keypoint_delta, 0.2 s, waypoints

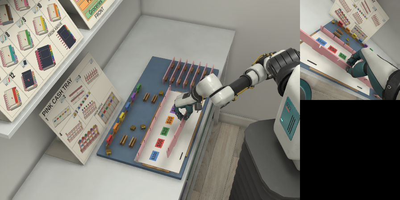R 119 1126 1042, 7 100 -1, -94 7 35, 0, tips 15 39 124, 23 54 125, 7 53 126, -10 43 56, -22 42 51. Base. Camera 1261, -2 70 71, 100 2 0

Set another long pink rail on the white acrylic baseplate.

R517529493505499498505499498t501512495i499494498m499492496r500500500l501500500 B500500500
